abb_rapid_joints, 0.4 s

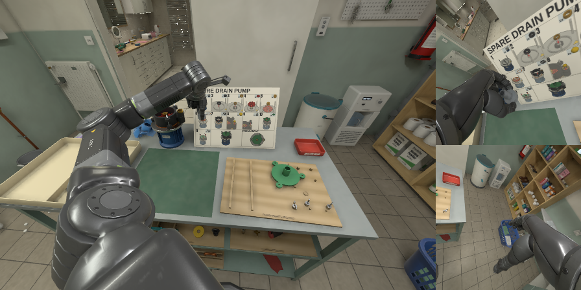R joints 6 125 29 106 116 -75 31, 376 -332 449, 0 0 -100, 100 0 0, 96, tips 15 -12 123, 21 106 124, 4 106 125, -13 107 122, -28 104 102. L joints 58 77 -41 98 50 -96 69, 445 554 204, 0 -1 -100, -51 -86 1, 28, tips 14 -26 124, 24 -69 125, 6 -69 125, -10 -42 56, -22 -42 51. Torso joints 315. Base. Head 45 40. Camera 62 61 565, 52 54 -66, 71 -71 -2
T_ROB_R: MoveAbsJ [5.6,125.1,29.5,106.0,116.4,-74.6,31.1], vmax, fine, tool0;
T_ROB_R: g_MoveTo 96.0;
T_ROB_R: Set_thumb [14.9,-11.9,123.1];
T_ROB_R: Set_index [21.1,105.6,124.2];
T_ROB_R: Set_middle [3.9,106.3,125.3];
T_ROB_R: Set_ring [-12.5,106.7,121.6];
T_ROB_R: Set_little [-28.2,104.4,102.2];
T_ROB_L: MoveAbsJ [58.4,77.4,-41.1,98.3,49.7,-95.7,69.1], vmax, fine, tool0;
T_ROB_L: g_MoveTo 28.4;
T_ROB_L: Set_thumb [14.3,-25.8,124.3];
T_ROB_L: Set_index [23.7,-69.0,125.3];
T_ROB_L: Set_middle [6.5,-69.4,124.9];
T_ROB_L: Set_ring [-9.8,-42.5,56.1];
T_ROB_L: Set_little [-21.9,-41.7,50.9];
Set_torso [315.3];
Set_base [0.0,0.0,0.0];
Set_head [45.1,40.0];

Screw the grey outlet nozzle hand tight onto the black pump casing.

T_ROB_L: MoveAbsJ [60.3,79.7,-38.9,85.5,47.3,-95.9,64.8], vmax, fine, tool0;
T_ROB_L: g_MoveTo 12.9;
T_ROB_L: Set_thumb [15.9,-41.0,120.6];
T_ROB_L: Set_index [22.7,-61.3,123.8];
T_ROB_L: Set_middle [6.7,-63.4,123.1];
T_ROB_L: Set_ring [-9.9,-42.7,56.0];
T_ROB_L: Set_little [-21.4,-41.2,51.3];
